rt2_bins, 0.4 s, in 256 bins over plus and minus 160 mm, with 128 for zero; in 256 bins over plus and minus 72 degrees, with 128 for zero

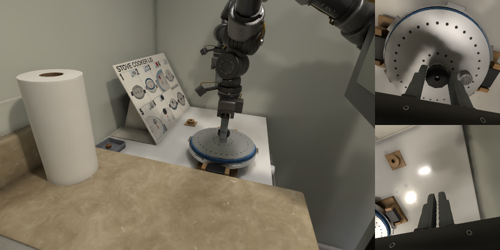R 579 -257 161, 0 0 -100, 0 -100 0, 6. L 470 49 90, 0 0 -100, 16 -99 0, 37. Base. Camera 360 645 391, 33 -84 -43, -92 -38 4

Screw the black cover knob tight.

0 128 128 128 128 128 128 236 128 129 129 128 128 123 193 128 128 128
